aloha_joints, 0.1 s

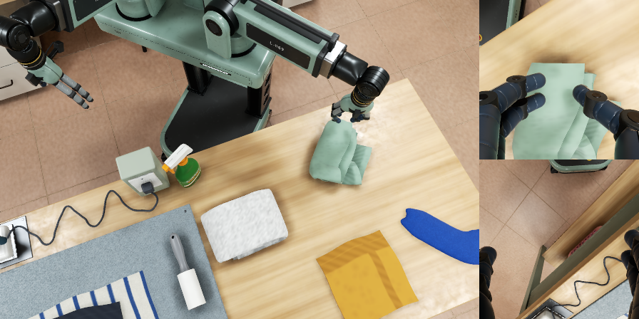R joints 0 113 4 0 -113 -90, 440 -170 1136, 0 0 -100, 0 100 0, 126, tips 0 -75 146, 12 74 147, -12 74 147. L joints 80 90 9 -4 -93 -157, 110 582 974, -7 -4 -100, -23 97 -3, 27, tips 0 23 146, 12 -22 147, -12 -22 147. Torso joints 707. Camera 700 507 2008, -30 -16 -94, -41 91 -2
[1.389, 1.574, 0.009, -0.061, -1.630, -2.735, 0.22, 0.000, 0.023, 0.146, 0.012, -0.022, 0.147, -0.012, -0.022, 0.147, 0.000, 1.968, 0.004, 0.000, -1.968, -1.571, 1.00, 0.000, -0.075, 0.146, 0.012, 0.074, 0.147, -0.012, 0.074, 0.147, 0.707]

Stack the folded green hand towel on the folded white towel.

[1.393, 1.507, 0.010, -0.069, -1.564, -2.734, 0.22, 0.000, 0.023, 0.146, 0.012, -0.022, 0.147, -0.012, -0.022, 0.147, 0.000, 1.968, 0.004, 0.000, -1.968, -1.571, 1.00, 0.000, -0.075, 0.146, 0.012, 0.074, 0.147, -0.012, 0.074, 0.147, 0.707]
